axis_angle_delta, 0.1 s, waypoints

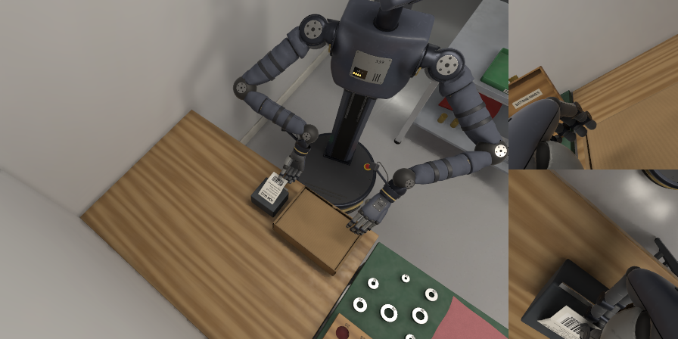R 493 -185 114, 93 -25 -28, -27 7 -96, 0, tips 15 40 124, 21 50 126, 4 51 125, -13 47 122, -27 49 109. L 571 137 182, 24 -28 -93, -92 25 -31, 74, tips 15 -2 125, 21 -91 125, 4 -91 126, -13 -92 121, -27 -91 108. Base. Camera 1051 4 1386, -39 -21 -89, -39 92 -5

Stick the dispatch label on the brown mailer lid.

right position: 0.5 0.2 2.0; rotation: -0.33 -0.94 -0.06 0.9; thumb: 0.2 1.5 -0.6; index: -0.1 -1.1 -0.4; middle: 0.0 -0.4 -0.2; ring: 0.0 0.0 0.0; little: 0.0 0.0 0.0
left position: 0.1 0.0 0.0; rotation: 0.40 -0.92 -0.04 0.4; gripper: 7.4; thumb: 0.0 0.0 0.0; index: 0.0 0.0 0.0; middle: 0.0 0.0 0.0; ring: 0.0 0.0 0.0; little: -0.1 -0.2 -0.1
base: 0.0 0.0 0.0
